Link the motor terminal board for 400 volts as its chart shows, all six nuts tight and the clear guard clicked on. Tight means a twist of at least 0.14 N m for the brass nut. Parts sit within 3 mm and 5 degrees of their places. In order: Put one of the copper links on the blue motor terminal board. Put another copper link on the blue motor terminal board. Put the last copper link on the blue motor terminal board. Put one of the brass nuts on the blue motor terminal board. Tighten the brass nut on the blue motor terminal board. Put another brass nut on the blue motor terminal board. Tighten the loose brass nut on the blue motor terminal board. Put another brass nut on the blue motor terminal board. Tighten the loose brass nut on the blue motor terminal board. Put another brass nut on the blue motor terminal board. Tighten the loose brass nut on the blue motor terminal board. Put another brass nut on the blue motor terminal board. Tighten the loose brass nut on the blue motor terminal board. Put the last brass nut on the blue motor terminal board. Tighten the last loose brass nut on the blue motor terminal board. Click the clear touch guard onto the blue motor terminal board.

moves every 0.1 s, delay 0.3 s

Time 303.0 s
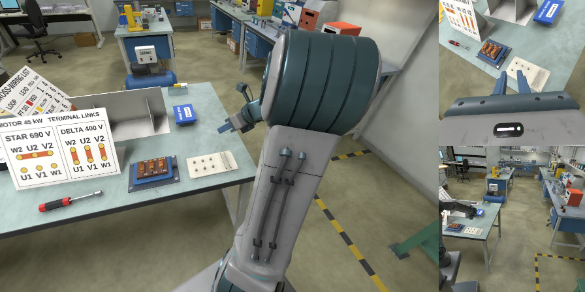C543 R505616397440569540566515573021e523528303

R535488494509515500500
R528491495507511499500
R519493496505508499500
R511496498503505499500
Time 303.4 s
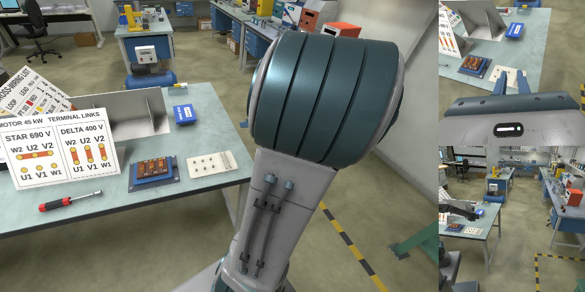C543 R524609395454558567584504555021e519525292

R504499499
hold
hold
hold
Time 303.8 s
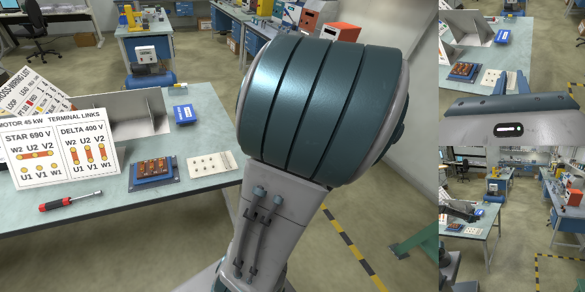C543 R531607394462554575589499546021e516525287

B500500498
B501500494
B501500486
B501500478
B501500471
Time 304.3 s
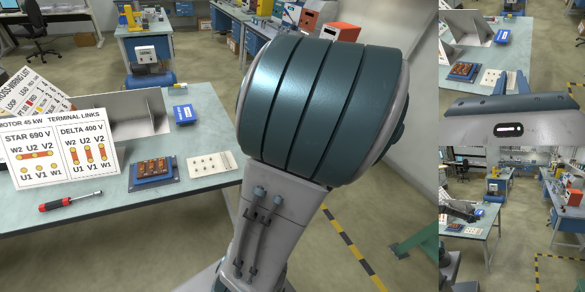C543 R531607394462554575589500546021e516525287

R501500500 B502500465
R501500500 B502500458
B503500452
B503500446
